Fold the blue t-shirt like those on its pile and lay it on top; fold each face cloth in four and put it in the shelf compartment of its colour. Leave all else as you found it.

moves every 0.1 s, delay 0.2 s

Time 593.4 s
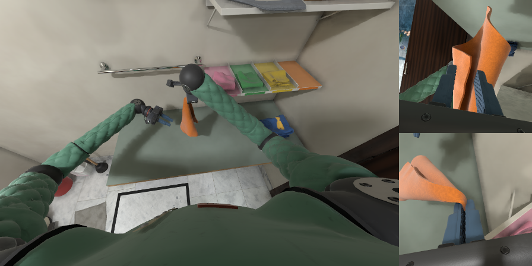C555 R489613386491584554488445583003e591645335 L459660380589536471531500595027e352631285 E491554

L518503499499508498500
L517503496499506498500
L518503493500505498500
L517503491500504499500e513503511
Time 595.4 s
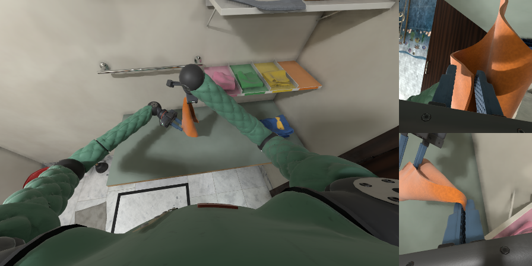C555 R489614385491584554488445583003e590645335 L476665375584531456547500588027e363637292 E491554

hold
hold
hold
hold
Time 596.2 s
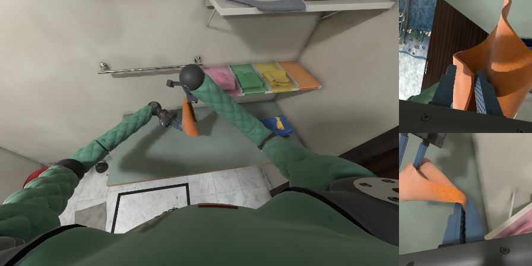C555 R489614385491584554488445583003e590645335 L476665375584531456547500588027e363637292 E491554

L501498499500500500474
hold
hold
L501499499
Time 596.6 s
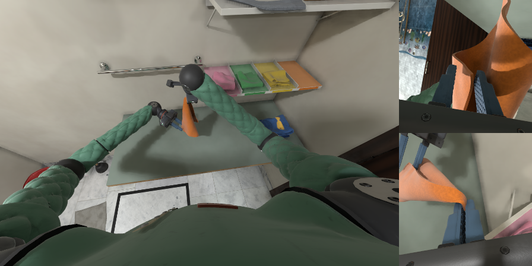C555 R489614385491584554488445583003e590645335 L476665375584531455547500588012e363637292 E491554

hold
hold
hold
hold
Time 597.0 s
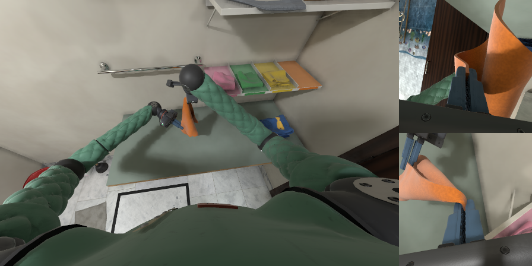C555 R489614385491584554488445583003e590645335 L476665375584531456547500588003e363637292 E491554

hold
hold
hold
hold
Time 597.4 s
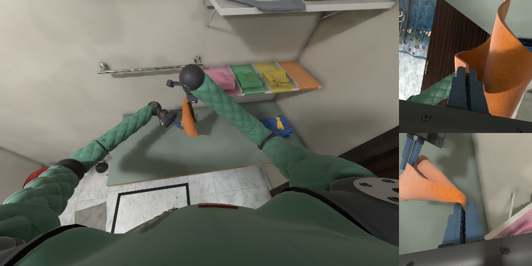C555 R489614385491584554488445583003e590645335 L476665375584531456547500588003e363637292 E491554

R501499499 L494496499501497503500
R501500501 L486494499502494505500
R501501502 L478491500503492508500
R500502502 L475491501503490510500
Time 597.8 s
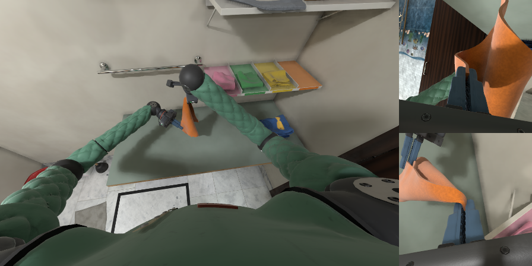C555 R489614385491584554488445583003e590645335 L474664375584534458544500590003e362637291 E491554

R501503502 L474490503504489511500e473479491
R501503503 L477491503504489511500
R503504504499500500500 L479490504504489511500
R503505505498500500500 L480490505504489512500
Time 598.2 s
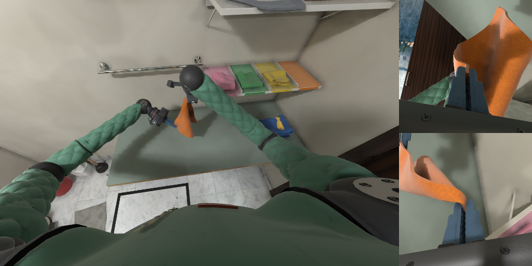C555 R489615387491584554487445583003e591645335 L463661376583549474529501596003e348627285 E491554

R503506505497500500500 L480490506505490512500
R503506505497500500500 L482490506505490512500
R503507506497500500500 L482489507505490512500
R503508506497500499500 L484489506505490512500
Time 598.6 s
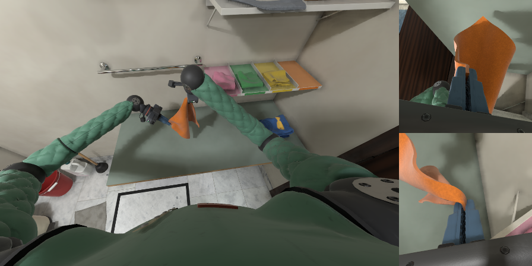C555 R490618390491585551487448585003e592646334 L454657378576564489515498599003e340619281 E491554

R503509506497500499500 L485489507505490512500
R503509506497500500500 L488490507505491512500
R503509506497500500500e502499500 L489489507505491513500
R503510506497501500500 L491488507505492513500
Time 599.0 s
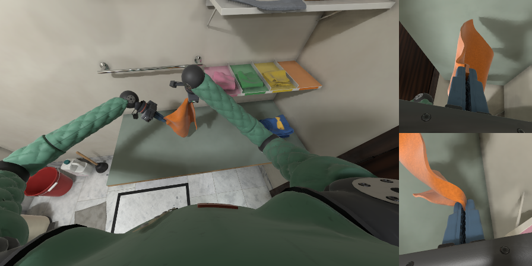C555 R490622393492588547486452587003e592647333 L448653382565576504502493600003e335612280 E491554

R503509505498500500500 L491488506505492514500
R503510504497500500500 L492488506505493514500
R504509504497500500500 L492488506504493514500
R503510505497500500500 L494488507504493514500
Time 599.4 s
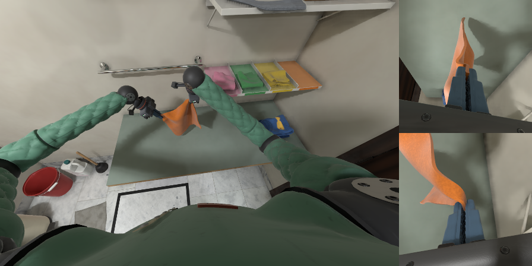C555 R491627396492589544486455588003e593647332 L443649384548586516493486599003e333606282 E491554

R503511506498500499500 L494488508505493514500
R502512506497500499500 L495491507505493514500
R502512506497500500500 L496491508505493514500e508492519
R502513506496500500500 L497491508505494514500
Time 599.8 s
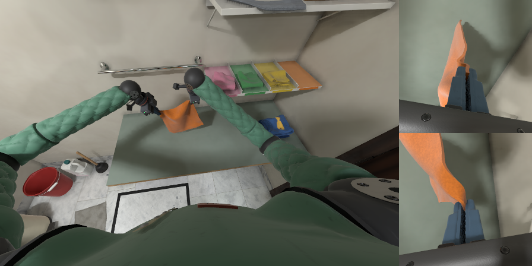C555 R492632398493591541486458590003e593648331 L441646387531592524487479597003e333603286 E491554

R503514505496500500500 L498492507505495514500
R503514503497500500500e500501500 L499494506505495512500
R502510502498500499500 L500495504504496509500
R502507501498500499500 L501496503503497507500
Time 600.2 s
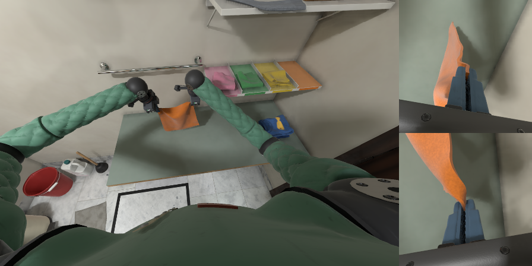C555 R492638400493593536486463592003e593649330 L439643391510594532485470594003e336599293 E491554

R501503500
hold
hold
L501498499
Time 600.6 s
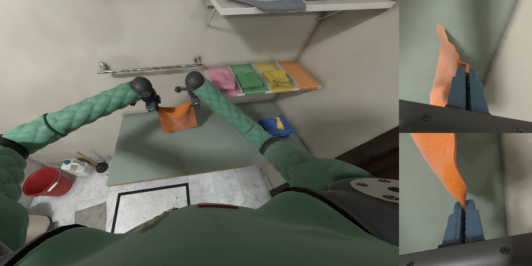C555 R492641401494594534486465593003e593649330 L439642392502594535484465592003e338599296 E491554

hold
hold
hold
hold
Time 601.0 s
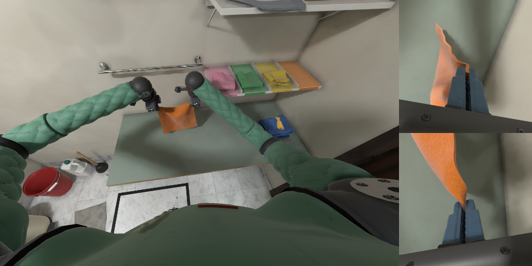C555 R492641401494594534486465593003e593649330 L439642392502594535484465592003e338599296 E491554

hold
hold
hold
R502506498 L500507498500500501500
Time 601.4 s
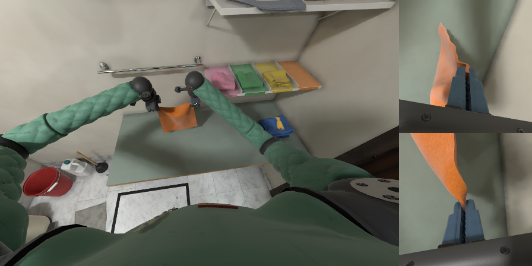C555 R492641401494594534486465593003e593649330 L439642392502594535484465592003e338599296 E491554

R502515497 L499515496
R503522494 L499522493500500502500
R504524490 L500523489
R505525483e510509484 L502524482
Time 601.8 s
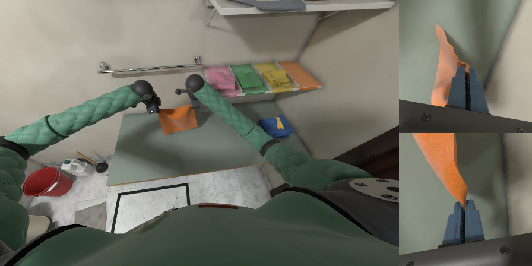C555 R493646400494594534486465593003e594651327 L438648391501594535484466593003e338601295 E491554

R506524478e512509483 L503521478
R506522477e510509483 L503520477
R505522478e509510482 L504522477
R504522479e508509483 L504523478
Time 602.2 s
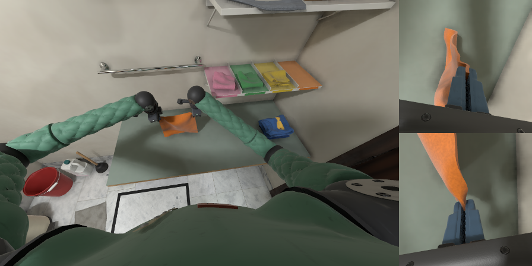C555 R494656394494594534486465593003e598654321 L438657384500594535485465593003e337604291 E491554

R503523478e507509483 L503524478
R502522478e506509483 L503522479
R502522479e506508483 L504521479
R503522478e507508483 L505521478
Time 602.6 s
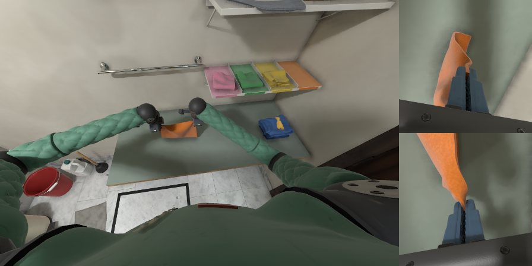C555 R495666385494594534486465593003e603658313 L439667376500594535485466593003e336608286 E491554

R504523477e508508482 L505522477
R505521478e508507483 L505521477
R506521477e509506482 L504520477
R505521476e508506482 L505520476
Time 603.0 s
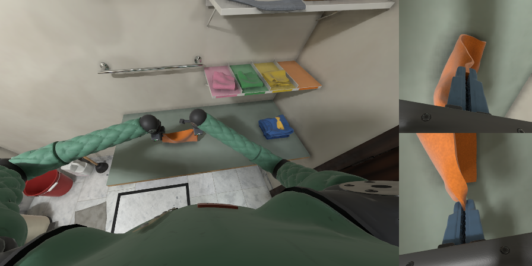C555 R496675377494594534486465593003e607662305 L441676367500594535485465593003e336612281 E491554

R504521476e508505482 L505520476
R504521475e508505482 L505520476501500500500
R505520476e508504482 L504520476
R505521475e508505481 L504520475502500500500
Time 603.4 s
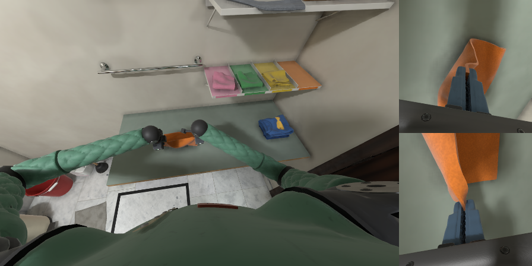C555 R498685368494594534486465593003e611664297 L443685358500594535485465593003e335616276 E491554

R504519475e507504482 L504519474
R504519475e507504483 L504518475502500501500
R505519474e508503482 L505518475
R506518474e508503482 L506516475502500501500
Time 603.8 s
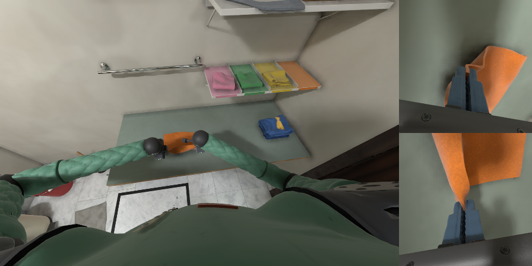C555 R500694356494594534486465593003e616666287 L444695347500593537485463592003e335621269 E491554

R506515473e508502482 L505514474502500500500
R504512474e507502485 L505512475502500500500
R503510476e506501486 L504510478503500500500
R503508481e504501489 L504508482
